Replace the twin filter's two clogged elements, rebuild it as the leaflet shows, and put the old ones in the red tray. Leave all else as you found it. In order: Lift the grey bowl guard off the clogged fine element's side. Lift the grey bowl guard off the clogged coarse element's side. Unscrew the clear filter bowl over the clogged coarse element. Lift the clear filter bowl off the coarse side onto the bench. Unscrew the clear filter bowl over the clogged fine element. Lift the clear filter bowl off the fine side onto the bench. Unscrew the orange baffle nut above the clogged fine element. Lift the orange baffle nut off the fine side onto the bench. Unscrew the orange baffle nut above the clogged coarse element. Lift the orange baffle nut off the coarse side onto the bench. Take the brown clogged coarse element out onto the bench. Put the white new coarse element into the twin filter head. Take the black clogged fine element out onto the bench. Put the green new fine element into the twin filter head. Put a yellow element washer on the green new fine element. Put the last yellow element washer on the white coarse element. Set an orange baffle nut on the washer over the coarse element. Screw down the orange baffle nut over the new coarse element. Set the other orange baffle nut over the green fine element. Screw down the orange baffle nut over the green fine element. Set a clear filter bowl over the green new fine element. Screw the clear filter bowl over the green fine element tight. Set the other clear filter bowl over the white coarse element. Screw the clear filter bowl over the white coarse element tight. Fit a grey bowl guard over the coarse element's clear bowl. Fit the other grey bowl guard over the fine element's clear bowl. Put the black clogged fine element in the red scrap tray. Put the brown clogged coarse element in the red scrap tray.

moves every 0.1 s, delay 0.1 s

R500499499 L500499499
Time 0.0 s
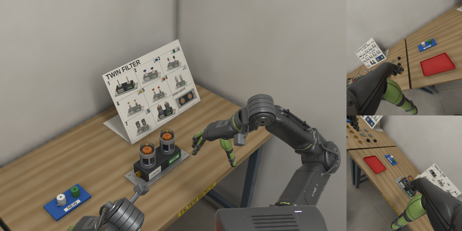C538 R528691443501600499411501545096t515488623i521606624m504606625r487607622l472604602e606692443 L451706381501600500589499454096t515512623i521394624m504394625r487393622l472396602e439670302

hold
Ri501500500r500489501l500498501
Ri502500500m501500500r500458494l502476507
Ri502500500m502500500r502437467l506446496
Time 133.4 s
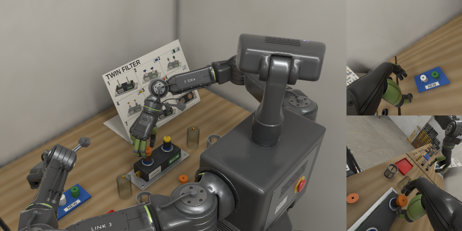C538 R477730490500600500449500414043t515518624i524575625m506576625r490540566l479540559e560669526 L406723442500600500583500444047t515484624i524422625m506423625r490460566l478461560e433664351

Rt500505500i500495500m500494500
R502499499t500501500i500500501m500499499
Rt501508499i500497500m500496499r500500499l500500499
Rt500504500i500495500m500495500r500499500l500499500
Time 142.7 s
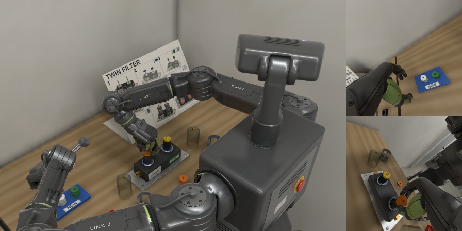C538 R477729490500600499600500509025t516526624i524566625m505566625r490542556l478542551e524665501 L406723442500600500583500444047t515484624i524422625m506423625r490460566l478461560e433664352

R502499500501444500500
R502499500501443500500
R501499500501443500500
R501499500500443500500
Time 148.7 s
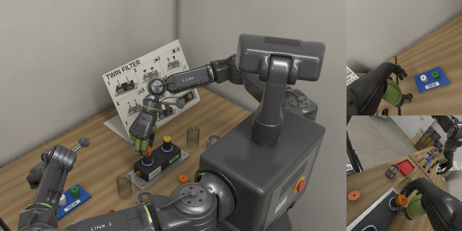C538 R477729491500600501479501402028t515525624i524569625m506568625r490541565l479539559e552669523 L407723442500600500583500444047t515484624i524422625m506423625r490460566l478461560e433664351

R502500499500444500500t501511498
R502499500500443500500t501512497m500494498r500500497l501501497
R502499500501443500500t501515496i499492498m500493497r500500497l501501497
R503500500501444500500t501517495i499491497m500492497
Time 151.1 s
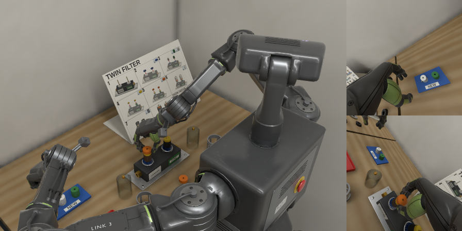C538 R478729491500600501403500526025t517527624i524567625m506566625r490543556l478542551e559646524 L406723442500600500583500444047t515484624i524422625m506423625r490460566l478461560e433664352

R500498499499500500500
hold
hold
R501499500499502501500t501514496i499493498m500494498
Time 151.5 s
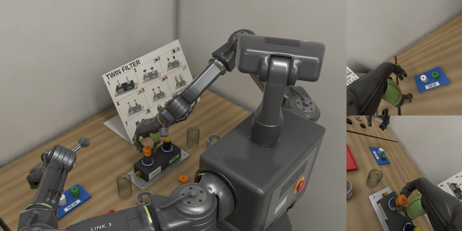C538 R478729491500600500403500526025t515527624i524567625m506566625r490543556l478542551e559646524 L406723442500600500583500444047t515484624i524422625m506423625r490460566l478461560e433664351

R501499500500504500500t500505499i500498499m500498499
R501498500500509500500t500499500i500501500m500501500
R501499500500517500500t500497500i500503500m500503500
R501499500500532500500t501496500i500505500m500505500e477504491
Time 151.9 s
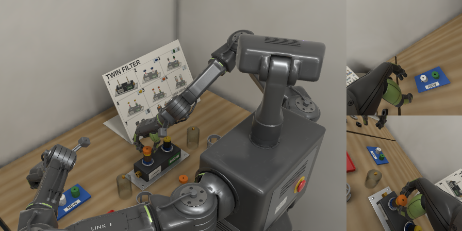C538 R478729491500600500407500536028t515525624i524568625m507567625r490543556l478542551e557647524 L406723442500600500583500444047t515484624i524422625m506423625r490460566l478461560e433664351

R501499499500546500500t501495500i499505500m500506500r500500503l501498502
R501500499500553500500r500499504l500499503
R502500499500555500500t500498500r500498507l501498506
R502500499500555500500r500499504l500499503
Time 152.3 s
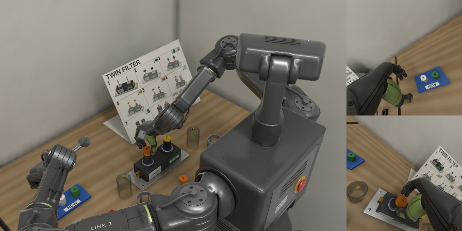C538 R477729491499600500458500591039t515520624i523573625m507573625r490541560l478540554e541651517 L406723442500600500583500444047t515484624i524422625m506423625r490460566l478461560e433664352

R502500499500554499500r500500504e466512474
R502499500500555499500r500500502l500500502
R502499499500555499500r500500502e474507475
R502499499500555499500r500500502e476499474
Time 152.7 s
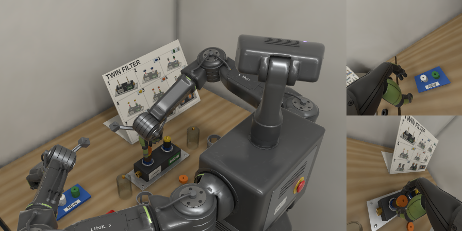C538 R478729490500600500537500593039t515519624i523574625m507574625r490541564l478539558e529656506 L406723442500600500583500444047t515484624i524422625m506423625r490460566l478461560e433664352

R501499499500554500500l500500502e483510481
R501499500500553500500r500499501e490532490 Le500501502
R502500501499553500500l501500501
R503500501500554500500
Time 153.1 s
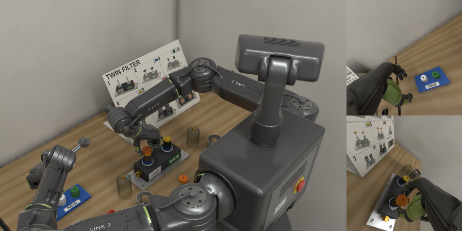C538 R477729490500600500588500547039t515519624i523574625m507574625r490540566l478539559e524664501 L406723442500600500583500444047t515484624i524422625m506423625r490460566l478461560e433664352

R502500500500554500500
R502500499500554500500e501504502
R501499500500553500500
R501498501500553501500
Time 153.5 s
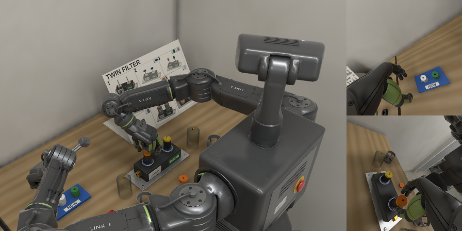C538 R477729490500600500595500469039t515519624i523574625m507574625r490540566l479540559e525667502 L406723442500600500583500444047t515484624i524422625m506423625r490460566l478461560e433664352

R502499501500554501500
R502499501500555500500
R502499500500554500500
R502499500500554501500
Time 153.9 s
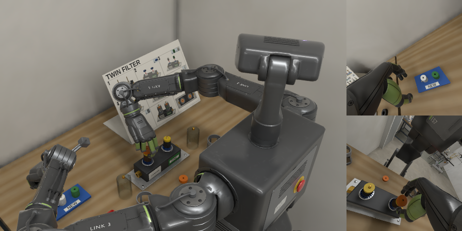C538 R477729490501600500544500410039t515519624i523574625m507574625r490540566l479540559e538670514 L406723442500600500583500444047t515484624i524422625m506423625r490460566l478461560e433664352

R502498500500555501500
R502498500500554501500
R501498500500550501500
R501498499500531502500
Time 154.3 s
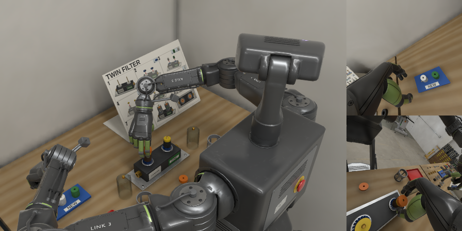C538 R477729490502600500458501409039t515519624i523574625m507574625r490540566l479540559e557669525 L407723442500600500583500444047t515484624i524422625m506423625r490460566l478461560e433664351

R502499499500511502500
R502500499500502501500
hold
hold
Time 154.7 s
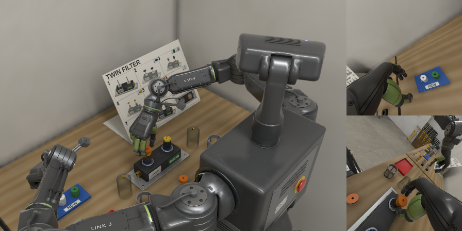C538 R477729490500600500449500414039t515519624i523574625m507574625r490540566l479540559e560668526 L406723442500600500583500444047t515484624i524422625m506423625r490460566l478461560e433664352

Rt500505500i500496500m500496500
Rt500509500
Rt500504500i500496500m500496500
R501499500t500498500i500496500m500496500
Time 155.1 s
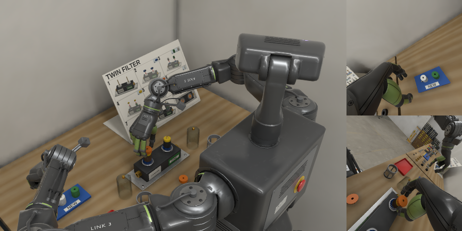C538 R477729490500600500449500414031t515524624i523570625m506570625r490540566l479540559e560668526 L406723442500600500583500444047t515484624i524422625m506423625r490460566l478461560e433664352

Ri500496500m500496500
Rt500501500i500501500m500501500
Rt500510499i500498499m500498499r500500499l500500499
Rt501518496i499494498m499494497r500500497l500500497
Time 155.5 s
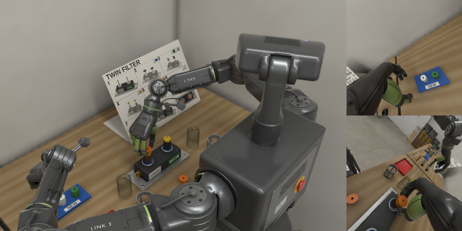C538 R477729490500600500449500414030t515523624i523568625m507568625r490540566l479540559e560668526 L406723442500600500583500444047t515484624i524422625m506423625r490460566l478461560e433664351

R501499500500496500500t502522494i499491498m499491497
R501499499500478500500i499491498r500500497l501500497
R501499499501458500500i499490497m500491497r500500497
R501498499500447500500i499489497r500500497l500500498
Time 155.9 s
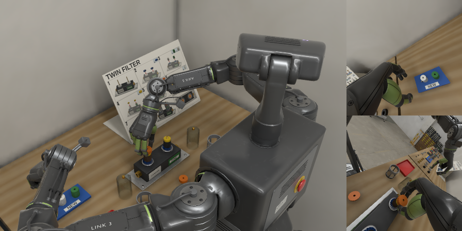C538 R477729490500600500469500405025t515526624i524567625m506566624r491540562l479540556e553670523 L407723442500600500583500444047t515484624i524422625m506423625r490460566l478461560e433664351

R502498499500445500500r500500497l500500498
R502498499500445500500t501519494r500500497l500500498
R502498500501445500500
R502498500501445500500t500520494r499501498l500501498
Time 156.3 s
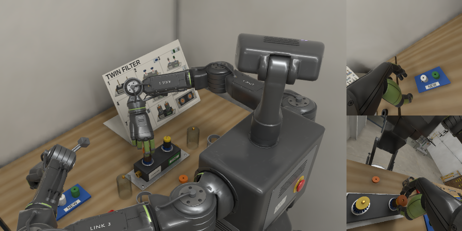C538 R477729490499600499556500417025t516526624i524567625m506566624r491540558l479540553e534670511 L406723442500600500583499444047t515484624i524422625m506423625r490460566l478461560e433664351

R503498500501446500500
R503498500501445500500e474486474
R502497500501445500500r500501499l500501499
R502497501501445500500
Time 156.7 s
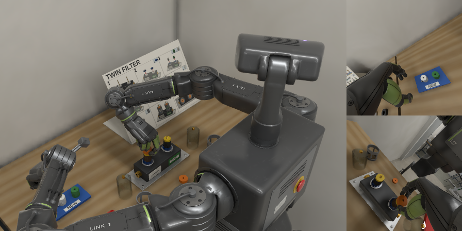C538 R477729490499600499596500473025t516526624i524567625m506566624r490541557l478541552e524665501 L406723442500600500583499444047t515484624i524422625m506423625r490460566l478461560e433664351

R503498501501445500500e497497496 Le499500501
R502497501501445500500r500502499e502499503 Le500501501
R502497501501446500500
R502497501501446501500
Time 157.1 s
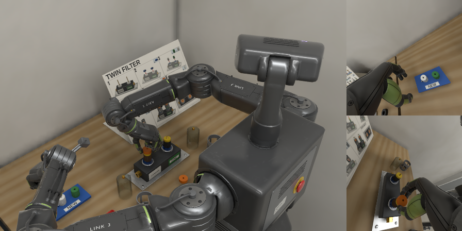C538 R477729490500600499580500559025t516526624i524567625m506566624r490543556l478542551e525662502 L406723442500600500583499444047t515484624i524422625m506423625r490460566l478461560e433664352

R502497501501446501500
R501497501501445500500
R501496501501446500500
R501496501500446500500
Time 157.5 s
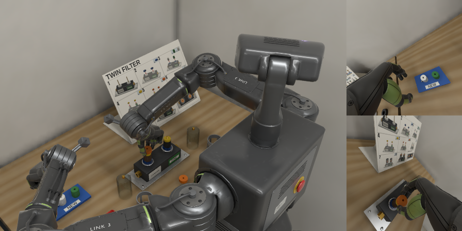C538 R478729490500600500513500599025t516526624i524566625m506566624r490543556l478542551e532654509 L406723442500600500583500444047t515484624i524422625m506423625r490460566l478461560e433664352

R501496501500446500500
R501496501500446501500
R501496500500446501500
R501496500500446501500
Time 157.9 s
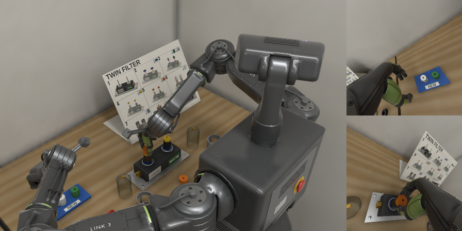C538 R478729490500600500446500584025t515526624i524567625m506566624r490543556l478542551e546648519 L406723442500600500583500444047t515484624i524422625m506423625r490460566l478461560e433664352

R501498500499446500500
R501498500499448500500e534490513
R501499500499450500500
R501498500499466501500
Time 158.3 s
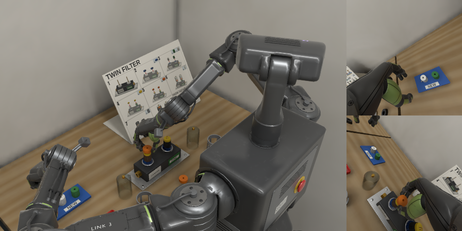C538 R478728490502600501401501512025t515526624i524567625m506566624r490543556l478542551e560644524 L406723442500600500583500444047t515484624i524422625m506423625r490460566l478461560e433664352

hold
hold
hold
R501495500
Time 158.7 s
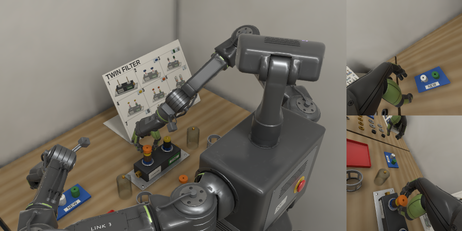C538 R478728490500600500400500500025t514526624i524567625m506566624r490543556l478542551e561643525 L406723442500600500583500444047t515484624i524422625m506423625r490460566l478461560e433664351

R502489499
R506485492500507500500
R512485485500514500500
R516490479500517500500
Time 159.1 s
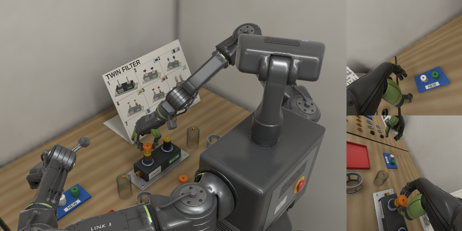C538 R479723488501600500400501507025t514526624i524567625m506566624r490543556l478542551e562641524 L406723442500600500583500444047t515484624i524422625m506423625r490460566l478461560e433664351

R518498476500518500500
R519505475500518500500e482506495
R518509476500517500500e478508494
R516515479500517500500e474514492
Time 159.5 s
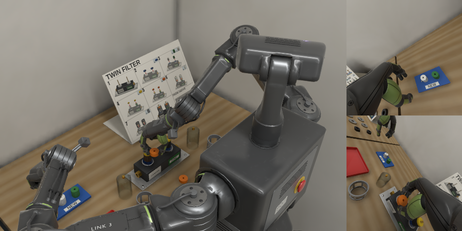C538 R487724477500600500407500536025t514526624i524567625m506566624r490543556l478542551e556643523 L406723442500600500583500444047t515484624i524422625m506423625r490460566l478461560e433664352

R514521482500518500500
R513525485500518500500
R511526487500518500500
R509528490500517500500
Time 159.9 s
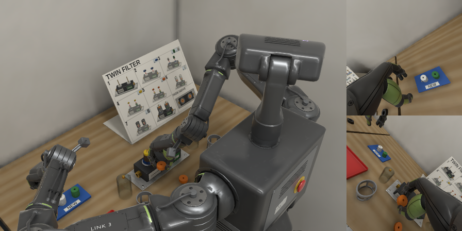C538 R492734470500600500419500559025t514526624i524567625m506566624r490543556l478542551e544653518 L406723442500600500583500444047t515484624i524422625m506423625r490460566l478461560e433664352

R507529492500517500500
R506530494500518500500
R506531495500518500500
R505530497500517500500
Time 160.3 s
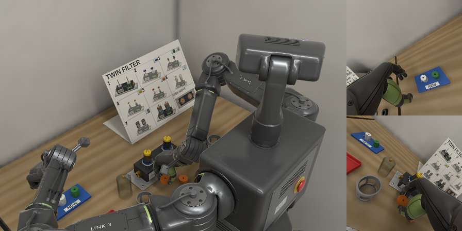C538 R494747467500600500437500578025t514526624i524567625m506566624r490543556l478542551e536667513 L406723442500600500583500444047t515484624i524422625m506423625r490460566l478461560e433664352

R503528498500515500500
R502520499501509500500
R502512499
hold
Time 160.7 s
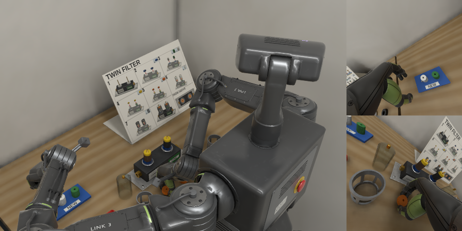C538 R495756466500600500449500586025t514526624i524567625m506566624r490543556l478542551e533676509 L406723442500600500583500444047t515484624i524422625m506423625r490460566l478461560e433664352

R501501500
Rt503519494i498489497m500492497
hold
Rt502515496i498492498m500494498
